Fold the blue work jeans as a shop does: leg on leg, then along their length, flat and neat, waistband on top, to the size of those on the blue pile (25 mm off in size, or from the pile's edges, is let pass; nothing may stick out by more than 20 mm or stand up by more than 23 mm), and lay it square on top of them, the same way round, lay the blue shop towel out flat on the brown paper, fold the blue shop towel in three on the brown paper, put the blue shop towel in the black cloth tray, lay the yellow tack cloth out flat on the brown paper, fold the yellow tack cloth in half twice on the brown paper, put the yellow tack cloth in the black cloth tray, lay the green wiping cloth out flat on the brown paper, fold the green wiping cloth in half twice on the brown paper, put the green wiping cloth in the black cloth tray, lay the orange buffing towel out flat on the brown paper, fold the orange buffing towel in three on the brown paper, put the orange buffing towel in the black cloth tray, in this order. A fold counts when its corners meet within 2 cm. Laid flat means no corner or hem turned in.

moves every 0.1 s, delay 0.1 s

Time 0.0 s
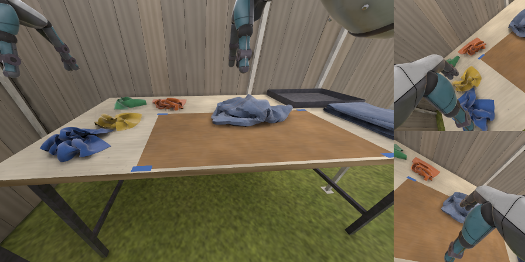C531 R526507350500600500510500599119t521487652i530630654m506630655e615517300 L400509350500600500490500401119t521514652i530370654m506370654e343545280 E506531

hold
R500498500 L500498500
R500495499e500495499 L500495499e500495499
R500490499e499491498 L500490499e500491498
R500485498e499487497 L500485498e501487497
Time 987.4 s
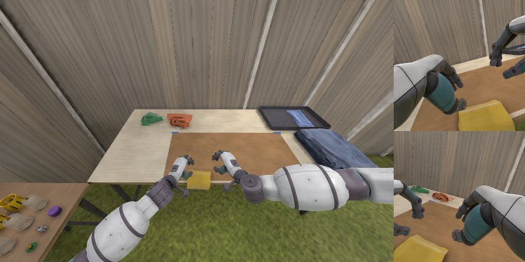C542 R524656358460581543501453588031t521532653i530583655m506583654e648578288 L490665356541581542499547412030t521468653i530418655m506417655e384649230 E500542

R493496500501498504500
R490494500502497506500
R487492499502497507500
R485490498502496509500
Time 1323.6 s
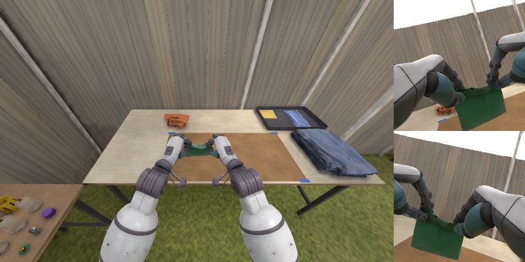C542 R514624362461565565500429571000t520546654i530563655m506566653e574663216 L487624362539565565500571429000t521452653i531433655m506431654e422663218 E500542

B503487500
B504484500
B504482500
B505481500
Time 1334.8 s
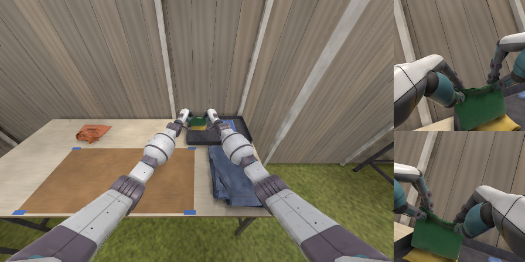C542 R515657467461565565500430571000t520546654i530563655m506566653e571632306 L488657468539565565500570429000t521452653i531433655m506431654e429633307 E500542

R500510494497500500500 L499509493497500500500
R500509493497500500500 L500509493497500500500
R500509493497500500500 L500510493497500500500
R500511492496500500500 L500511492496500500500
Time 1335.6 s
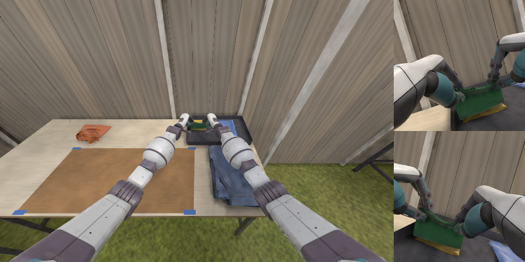C542 R514666461461572558500437578000t520546654i530563655m506566653e571635302 L488666461539572557500562422000t521452653i531433655m506431654e428636303 E500542

R501509492494500500500 L501509492495500500500
R500508492495500500500 L501508492495500500500
R500510492495500499500 L500508493494500500500t502484494
R500510492494500499500 L499509493494500500500
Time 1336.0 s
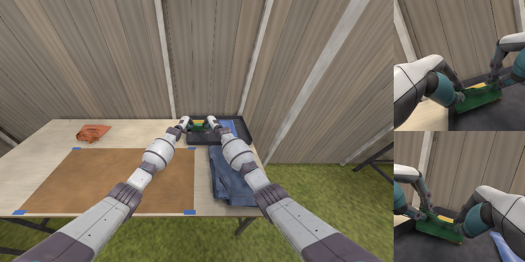C542 R514670457461576552501444583000t520546654i530563655m506566653e571637300 L488670457539576552500556417000t521452653i531433655m506431654e427637301 E500542

R500509492494500500500 L500509492494500500500e492499500
R500509492494500500500 L500510491494500500500
R501509492493500500500 L499509492494500500500
R500507493493500500500 L500508492493501500500
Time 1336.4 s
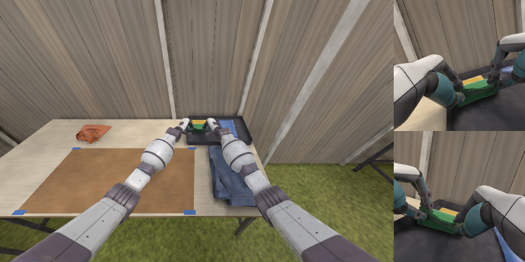C542 R515675453461581545501452588000t520546654i530563655m506566653e571639298 L488675454539581545501548412000t521453653i531434655m506431654e424637301 E500542

R500507492493500500500 L500507492492501500500
R500508491493500500500 L500507492492500500500
R501507492492500500500 L500507492492500500500
R501506493492499500500 L500506492492500500500
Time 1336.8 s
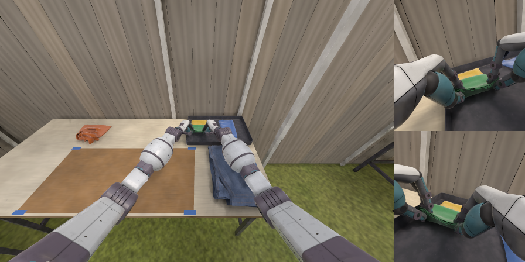C542 R515678449461585536501462592000t520546654i530563655m506566653e572639298 L488678450539585535500538408000t521453653i531434655m506431654e422636301 E500542

R500505493492499500500 L499505493493500500500
R500505493493500499500 L499505494493500500500
R500503496496500499500 L500503496495500500500
R500500499498500500500
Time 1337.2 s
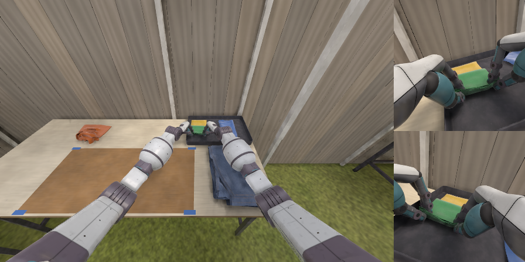C542 R515681446461588526500471596000t520546654i530563655m506566653e573638298 L488681446539588526500528404000t521453653i531434655m506431654e421636301 E500542

R500500500
hold
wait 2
R500499500 L499499500
hold
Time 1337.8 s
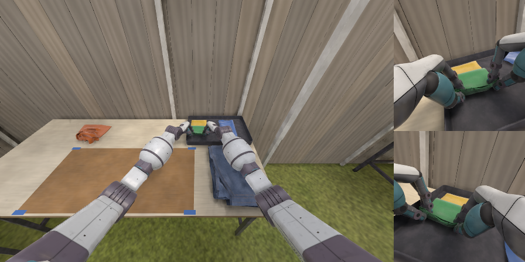C542 R515681446461589525500473596000t520546654i530563655m506566653e573638299 L488681446539588525500527404000t521453653i531434655m506431654e421635302 E500542

R500499500
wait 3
R500500499 L500500499
R500501498 L500500498
R500501497 L500500497
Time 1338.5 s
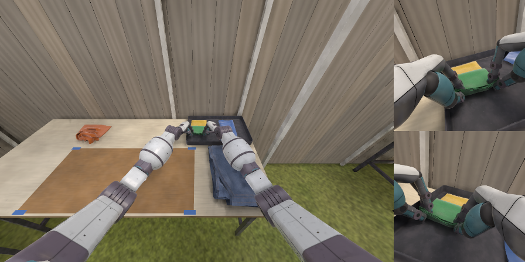C542 R514680446461589525500473596000t520546654i530563655m506566653e573638298 L488681446539588525500527404000t521453653i531434655m506431654e421635301 E500542

R500501497 L500500497
hold
hold
hold
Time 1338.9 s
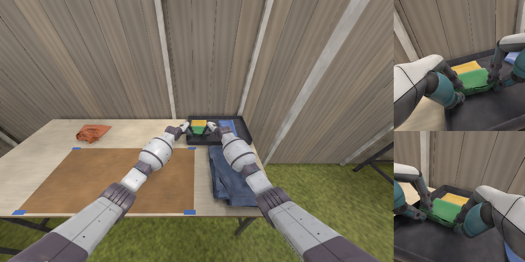C542 R514681445461589526500472596000t520546654i530563655m506566653e573639297 L488681445539588525500527404000t521453653i531434655m506431654e420636301 E500542

Rt503519494i499492497m500498499 Lt502486495i498511496
Rt502509497i500501500m500503500 Lt501494498i499503498m500499500
Rt502499499i500508500m500508501 Lt501503499i499494499m500496500
Rt502495499i500512500m500509501 Lt501506500i500492499m500494500
Rt502494499 Lt501508501i500492500
Ri500509499 Lt500506501
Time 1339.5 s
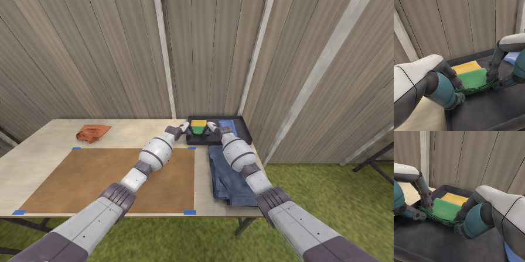C542 R515681445461589525500473596005t521546653i530568655m506572654e573639297 L488681445539588525500527404006t522455652i530429654m506427654e420636301 E500542

Rt500498500i500503500 Lt500502500i500498500
Ri500501500
Ri500499500
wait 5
R500500496t500496500i500504500m500504500 L500500496t500504500i500496500m500496500
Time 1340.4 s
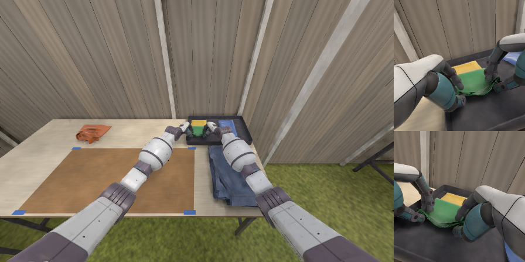C542 R515681445461589525500473596015t521541653i530576655m506575654e573639297 L488681445539588525500527404014t522459653i530425654m506425654e420636301 E500542

R500500493 L500500493
R500500492m500504500 L500500492
R500499492 L501499492
R500498493 L500499493
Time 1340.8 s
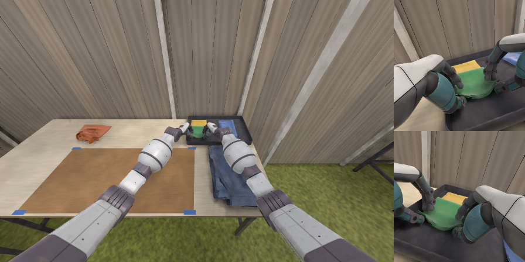C542 R514681442461589525500472596022t521537653i530579655m506579654e574640295 L488680442539588526500528404022t522463653i530421654m506421654e420638299 E500542

R500498493 L500498493
R500497494 L500496494
R500496494 L499497494
R500495494 L499496494
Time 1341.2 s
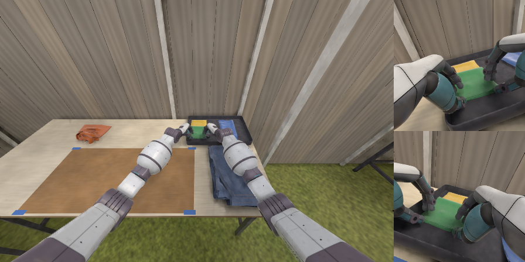C542 R514680439461589525500473596023t521537653i530579655m506580654e575642293 L488679439539588525500527404022t522463653i530421654m506421654e418639296 E500542

R501494495 L499495495
R501495495 L500494495
R500495496 L500494495
R500495495 L501494495
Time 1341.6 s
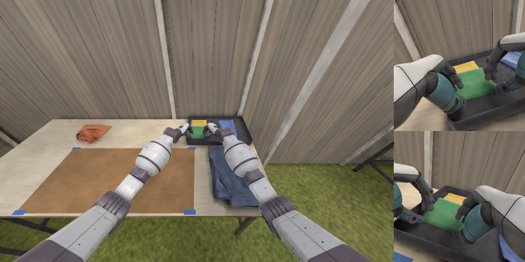C542 R515677437461589526500472596023t521537653i530579655m506580654e576643291 L487677437539588526500528404022t522463653i530421654m506421654e417640294 E500542

R500494495 L501494495
R500494495501500500500 L500494495501500500500
R500493496 L499495496
R501494496501500500500 L499494496501500500500
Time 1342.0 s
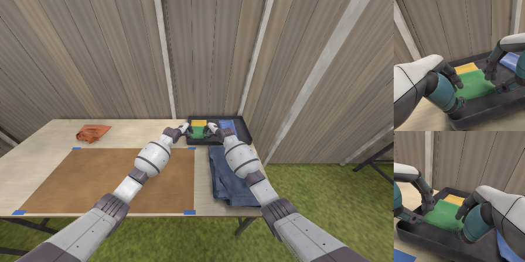C542 R515675435461588526501472596023t521537653i530579655m506580654e577644289 L488674435539588526500528404022t522463653i530421654m506421654e416641292 E500542

R500493496 L499493496
R501494496501500500500 L499494496501500500500
R501494496502500500500 L499494496502500500500
R501494496 L499494496
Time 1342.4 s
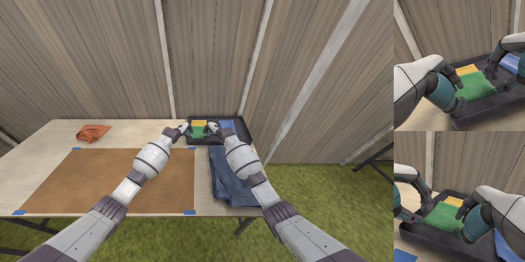C542 R515672433461588528501470595023t521537653i530579655m506580654e578645287 L487672433539588528501530405022t522463653i530421654m506421654e414642290 E500542

R502494495501500500500 L499494495501500500500
R502493496502500500500 L499494495501500500500
R502495495 L498495495502500500500
R502495495501500500500 L498495496
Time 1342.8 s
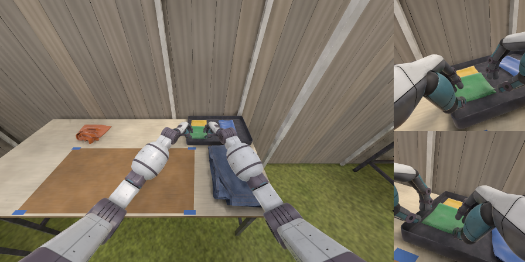C542 R516669431462587530501468595023t521537653i530579655m506580654e579646285 L487669431539587530501532405022t522463653i530421654m506421654e413643288 E500542

R501494495502500500500 L499494495501501500500
R501495495 L499494495502501500500
R502496495502499500500 L498495495502500500500
R502494495 L498494495
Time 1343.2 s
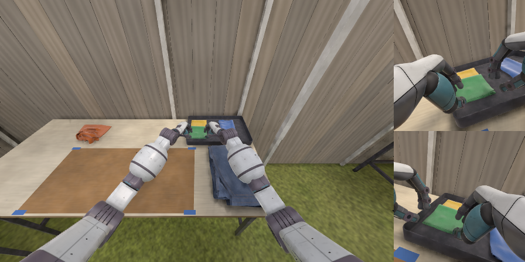C542 R516667429462587532500466594023t521537653i530579655m506580654e580647282 L486667429539586532500535406022t522463653i530421654m506421654e411644286 E500542

R502494495501500500500 L498494495501500500500
R502495495502500500500e506501495 L498495495502500500500
R501496495 L498496496502500500500
R501497497 L499497498
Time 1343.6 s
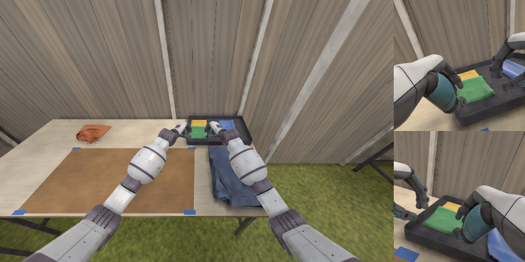C542 R517664427462586534500463593023t521537653i530579655m506580654e583648280 L485664427539585534500537407022t522463653i530421654m506421654e410645284 E500542

hold
L500500500
hold
hold
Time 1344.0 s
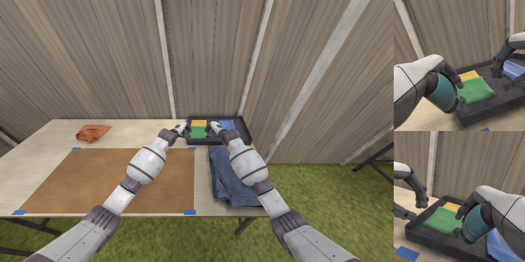C542 R517664426461586534500463593023t521537653i530579655m506580654e583648279 L485663426539585534500537407022t522463653i530421654m506421654e410645283 E500542

hold
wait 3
R495500507496500497500 L493499500
R490501515492501493500 L485499500501500500500
R488499519491501491500 L481499500502500500500
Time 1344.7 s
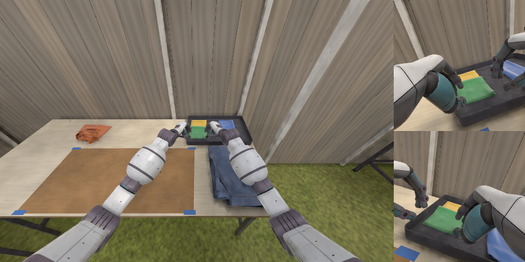C542 R517664427463587532499465594023t521537653i530579655m506580654e582647282 L483663426539585534500537407022t522463653i530421654m506421654e408645283 E500542

R488501517490500490500 L481500499
R488500517490500490500 L482499499501500500500
R489499517491500491500 L484497500502500500500
R487504517491500491500e487474534 L485499501
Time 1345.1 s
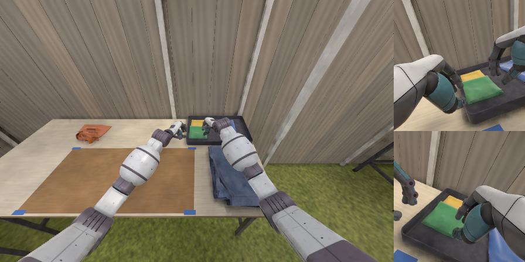C542 R512664435475595519496479598023t521537653i530579655m506580654e575640296 L476662426539585536500539408022t522463653i530421654m506421654e403644281 E500542

R487506517490500491500e490469537 L486499502
R487507517490500492500 L487500503
R487510516490500492500 L487502503
R486510516490499492500 L488500503
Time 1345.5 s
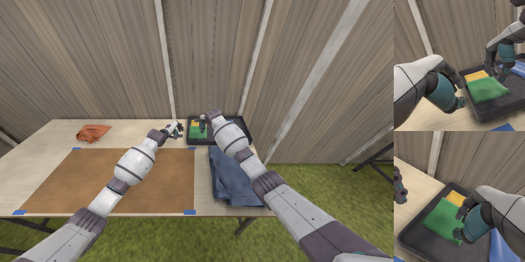C542 R507667442488599505494495600023t521537653i530579655m506580654e568628311 L469662427539584537500541409022t522463653i530421654m506421654e398642280 E500542

R487507516490499492500 L488498504
R488511513491499494500 L489499504
R490515511494500495500 L491501503
R495517507497500497500 L493500504
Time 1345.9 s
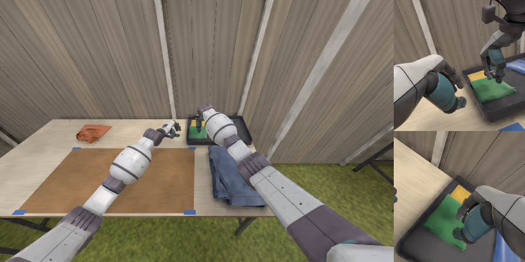C542 R502672447498599489493511599023t521537653i530579655m506580654e554615323 L464662429539584537500541409022t522463653i530421654m506421654e395640281 E500542

R498516504 L496500504
R501512501 L498499502
hold
hold
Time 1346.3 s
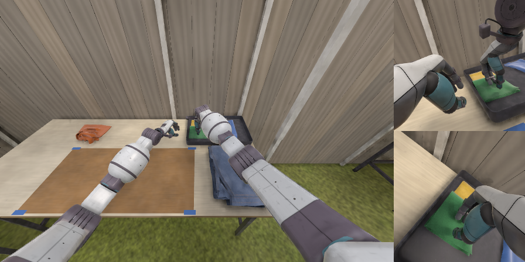C542 R501679449501599485493515599023t521537653i530579655m506580654e547611326 L462662430539584537500540408022t522463653i530421654m506421654e394639281 E500542

hold
hold
hold
R500502500
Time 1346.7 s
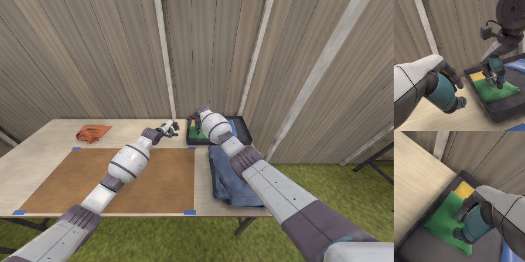C542 R501679449501599486493514599023t521537653i530579655m506580654e548611326 L462662430539584537500540409022t522463653i530421654m506421654e394639282 E500542

R500505500
R500507499
R499506500
R499505500
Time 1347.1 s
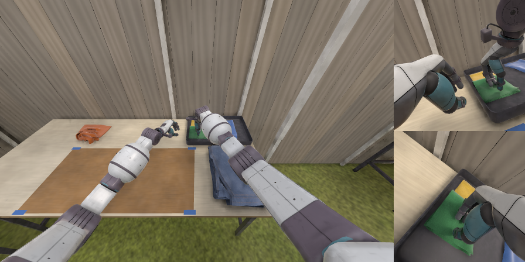C542 R501681449501599486493514599023t521537653i530579655m506580654e547611326 L462662430539584537500540409022t522463653i530421654m506421654e394639282 E500542

R500505500 L500500500
hold
hold
hold
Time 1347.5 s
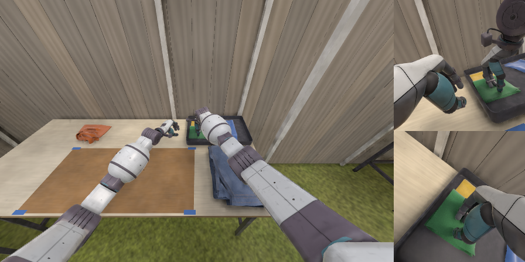C542 R501682449501599486493514599023t521537653i530579654m506580654e547611326 L462662430539584537500541409022t522463653i530421654m506421654e394639282 E500542

hold
R500502497
R500502493
R500502491
R500502491
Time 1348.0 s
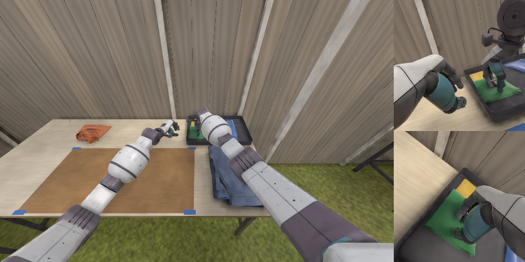C542 R501682448501599487493514599023t521537653i530579654m506580654e548613325 L462662430539584537500540409022t522463653i530421654m506421654e394639282 E500542

R500502491
R499502491
R499502491i500501500
R500502491
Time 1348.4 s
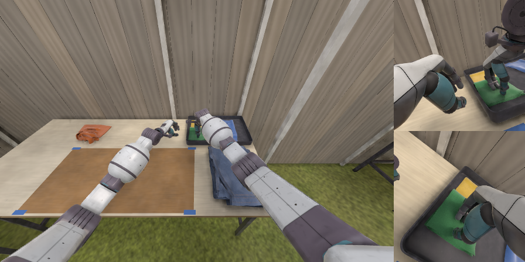C542 R500682444501599487493513599023t521537653i530579654m506580654e551617322 L462662430539584537500540409022t522463653i530421654m506421654e394639282 E500542

R500502490e509506495
R500502490i500501501
R500502491
R500502492
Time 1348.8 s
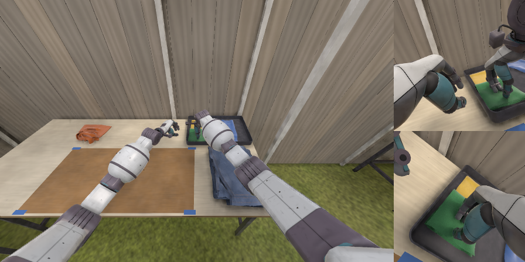C542 R500683441501599487493513599023t521537653i530580654m506580654e554620319 L462662430539584537500541409022t522463653i530421654m506421654e394639282 E500542

R500503495
hold
R500503499
hold
Ri501500500
R500503497
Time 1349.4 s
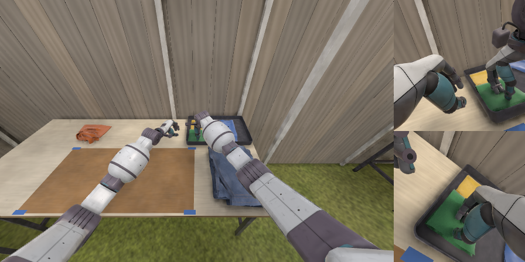C542 R500682439501599487493513599023t521537653i530580655m506580654e555622318 L462662430539584537500541409022t522463653i530421654m506421654e394639282 E500542

R500503494
R500502493
R500502493
Ri499500500
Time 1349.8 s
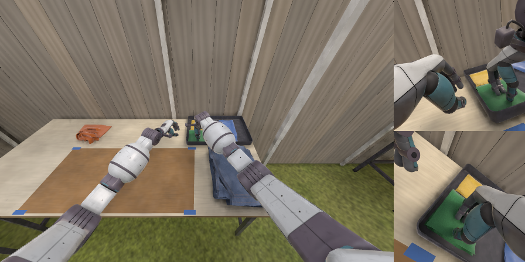C542 R500682436501599487493513599023t521537653i531580655m506580654e557623317 L462662430539584537500540409022t522463653i530421654m506421654e394639282 E500542

hold
hold
R500496499
R500489499
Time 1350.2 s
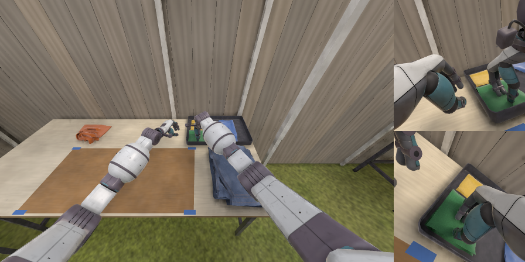C542 R500682436501599487493513599023t521537653i530579655m506580654e557624316 L462662430539584537500541409022t522463653i530421654m506421654e394639282 E500542

R500484500
R500484501
R502485500
R503485500
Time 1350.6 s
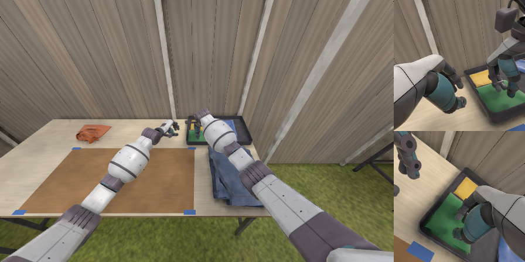C542 R500676436501599486493514599023t521537653i530580655m506580654e558623317 L462662430539584537500541409022t522463653i530421654m506421654e394639282 E500542

R504485501
R505487503501500500500
R507489505502500500500
R509490506502500500500
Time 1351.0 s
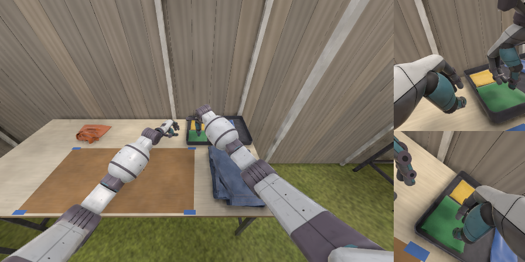C542 R502670436501599488493512599023t521537653i530580655m506580654e560622317 L462662430539584537500541409022t522463653i530421654m506421654e394639282 E500542

R510491506502500500500
R510491506502500500500
R511492507503500500500
R510492507503500500500
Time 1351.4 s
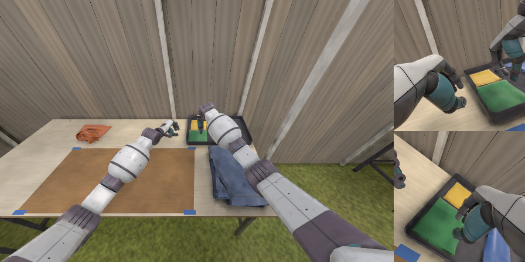C542 R507665439501600491493509599023t521537653i530580655m506580654e563621318 L462662430539584537500541409022t522463653i530421654m506421654e394639282 E500542

R506496503
hold
hold
R500500500
